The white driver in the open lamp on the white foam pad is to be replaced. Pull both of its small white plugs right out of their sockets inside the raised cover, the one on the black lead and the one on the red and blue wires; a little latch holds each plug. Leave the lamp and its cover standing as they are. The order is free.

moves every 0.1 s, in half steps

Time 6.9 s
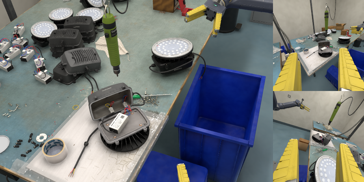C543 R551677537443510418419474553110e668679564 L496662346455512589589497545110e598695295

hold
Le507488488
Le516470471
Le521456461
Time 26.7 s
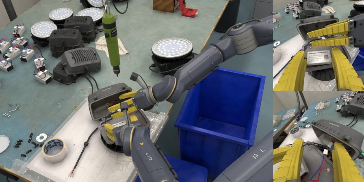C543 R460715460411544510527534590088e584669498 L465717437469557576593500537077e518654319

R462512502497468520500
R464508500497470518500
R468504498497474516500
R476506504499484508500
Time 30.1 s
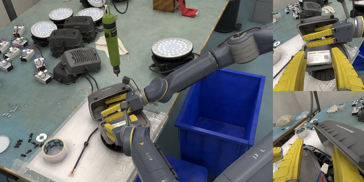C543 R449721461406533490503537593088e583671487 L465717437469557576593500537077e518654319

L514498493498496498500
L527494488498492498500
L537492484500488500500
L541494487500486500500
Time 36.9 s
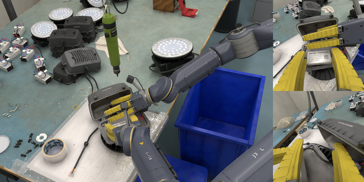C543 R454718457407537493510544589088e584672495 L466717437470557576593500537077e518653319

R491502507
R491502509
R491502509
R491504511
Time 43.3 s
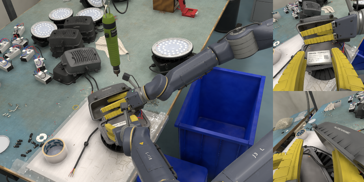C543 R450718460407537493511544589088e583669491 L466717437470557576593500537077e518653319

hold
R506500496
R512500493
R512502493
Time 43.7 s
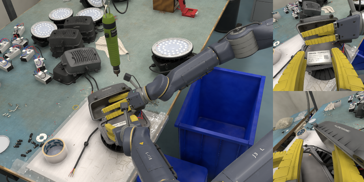C543 R452718460407537493511544589088e583670493 L466717437470557576593500537077e518653319

R506504494
R502508498
R500510500
R500510500
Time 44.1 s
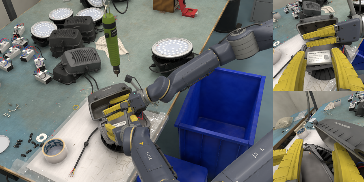C543 R452720459407537493511544589088e584671493 L466717437470557576593500537077e518653319

R500508500
R500508500
R500508498
hold
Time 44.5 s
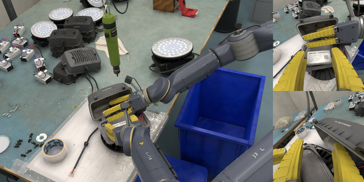C543 R452721459407537493511543590088e584672492 L466717437470557576593500537077e518653319

hold
hold
hold
R502506500
R502508500 L500500498
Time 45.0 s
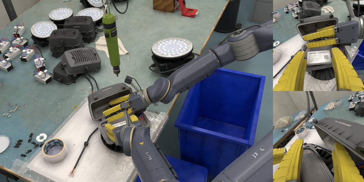C543 R452721459407537493510543590088e584672492 L466717437470557576593500537077e518653319

L508498495500496500500
R500510498 L519496491500492500500
L525494490500490500500
L527492490500490500500
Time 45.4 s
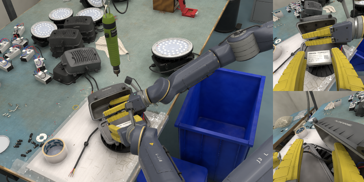C543 R452721459407537494511542590088e584672491 L470716435466557574591500542077e521655316

R502508500 L530492494500490500500
L532494496500490500500
L530496498500490500500
L526496500500492500500
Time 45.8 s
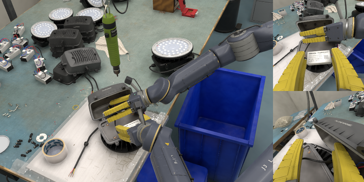C543 R452721459407537494510542590088e584672491 L477714434460557572587500548077e525659312

L524496500500494500500
L520498499502496500500
hold
L502498500500498500500
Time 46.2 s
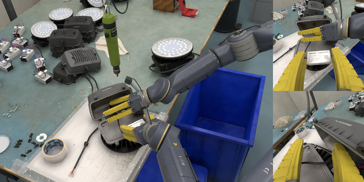C543 R452721459407537494510542590088e584672491 L480714434458557571586500551077e527661311

hold
L500500500
hold
hold
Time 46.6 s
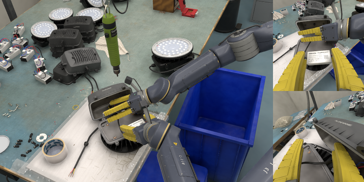C543 R452721459407537494510542590088e584672491 L480714434458557570586500551077e527661311

L498492506
R502506500 L493486510
R502500500 L493482514
R502494500 L493484512
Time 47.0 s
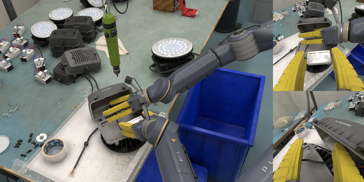C543 R452721459407537494511542590088e584672492 L479711436458557570586500551077e526661313

R500490500 L495490508
R498488500
R496490504
R495494508
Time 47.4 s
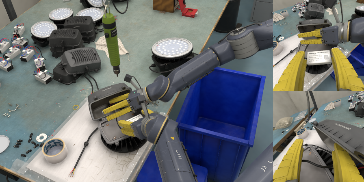C543 R452719460407537493511543589088e584671493 L478711437458557570586500551077e525661314

hold
hold
hold
hold
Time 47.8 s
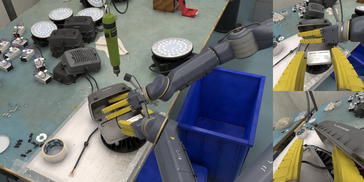C543 R452719460407537493511544589088e583670493 L478711437458557570586500551077e525661314

hold
hold
hold
hold
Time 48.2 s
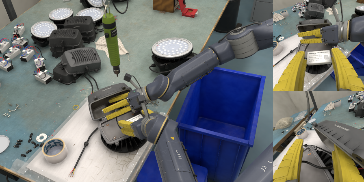C543 R452719460407537493511544589088e583670493 L478711437458557570586500551077e525661314

R504500494
R507500490
R505504492
R502508498
